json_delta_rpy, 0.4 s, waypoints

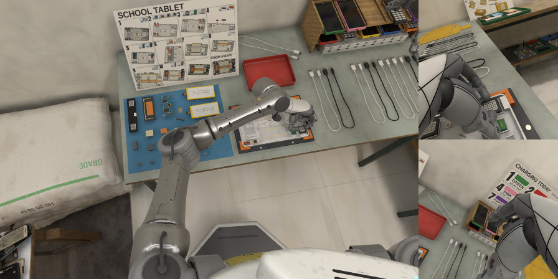R 592 -324 465, 0 0 -100, 100 0 0, 104, tips 9 -10 133, 25 112 135, 7 113 135, -11 113 131. L 540 -221 19, -36 -21 -91, -15 97 -17, 9, tips 17 -33 122, 18 -68 124, 7 -48 71, -11 -45 63. Base. Camera 159 132 956, 36 -1 -93, -6 -100 -1

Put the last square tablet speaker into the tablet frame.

{"right": {"position": {"x": 0.0, "y": 0.7, "z": 0.2}, "rotation": {"roll": -0.1, "pitch": -0.1, "yaw": 0.0}}, "left": {"position": {"x": 0.6, "y": 0.3, "z": -0.3}, "rotation": {"roll": -0.1, "pitch": 0.1, "yaw": 0.0}, "grip": 0.05, "thumb": {"thumb_x": 0.0, "thumb_y": -1.0, "thumb_z": 0.0}, "index": {"index_x": 0.1, "index_y": 2.0, "index_z": 0.1}, "middle": {"middle_x": 0.0, "middle_y": 0.0, "middle_z": -0.2}, "ring": {"ring_x": 0.0, "ring_y": 0.0, "ring_z": -0.3}}, "base": {"forward": 0.0, "left": -0.1, "turn_left": 0.0}}
